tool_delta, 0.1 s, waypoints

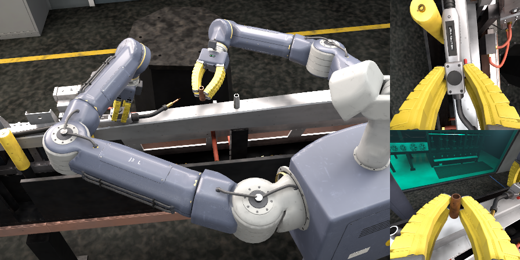R -29 863 934, -34 36 -87, -93 2 37, 16. L -300 905 902, -35 94 -3, -6 1 100, 31. Camera 2008, -4 74 67, 100 6 0

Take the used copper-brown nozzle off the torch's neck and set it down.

R494499504503516501485 L501500501500500499472
